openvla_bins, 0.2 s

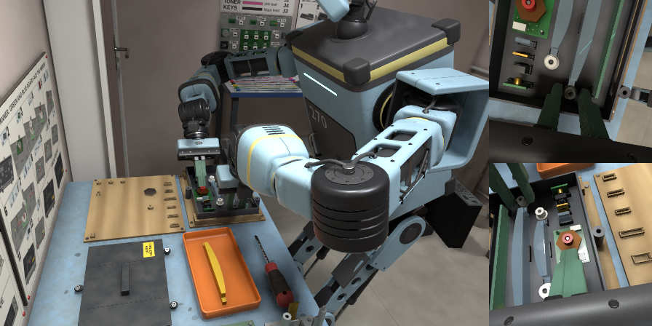R -114 55 958, 13 95 -28, -96 5 -28, 0. L -21 103 876, -16 71 69, 96 -6 28, 22. Base. Camera 1399, 9 -87 -48

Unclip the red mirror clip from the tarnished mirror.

128 128 128 128 128 128 0 128 115 122 128 128 127 50 128 128 128
